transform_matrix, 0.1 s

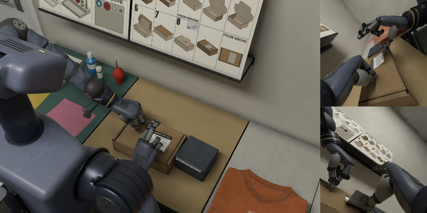R 402 -92 150, 95 4 -32, 32 1 95, 96, tips 16 -8 123, 23 105 125, 7 106 126, -10 40 66, -21 39 60. L 442 3 86, 5 -34 -94, -16 93 -34, 0, tips 7 -45 123, 18 -46 124, 6 -43 74, -10 -41 66, -21 -39 59. Base. Camera -189 -482 1135, 56 34 -76, 50 -87 -2
right matrix: -0.039 0.322 0.946 0.402 0.999 0.012 0.038 -0.092 0.001 0.947 -0.322 0.150; gripper: 0.096; thumb: 0.016 -0.008 0.123; index: 0.023 0.105 0.125; middle: 0.007 0.106 0.126; ring: -0.010 0.040 0.066; little: -0.021 0.039 0.060
left matrix: -0.985 -0.161 0.054 0.442 -0.170 0.926 -0.336 0.003 0.005 -0.340 -0.940 0.086; gripper: 0.000; thumb: 0.007 -0.045 0.123; index: 0.018 -0.046 0.124; middle: 0.006 -0.043 0.074; ring: -0.010 -0.041 0.066; little: -0.021 -0.039 0.059
base: 0.000 0.000 0.000

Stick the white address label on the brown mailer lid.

right matrix: -0.039 0.322 0.946 0.402 0.999 0.011 0.038 -0.092 0.002 0.947 -0.322 0.150; thumb: 0.017 -0.008 0.123; index: 0.023 0.106 0.124; ring: -0.010 0.040 0.065
left matrix: -0.985 -0.162 0.054 0.442 -0.170 0.926 -0.336 0.003 0.005 -0.340 -0.940 0.086; thumb: 0.015 -0.042 0.125; index: 0.017 -0.050 0.125; middle: 0.006 -0.043 0.073
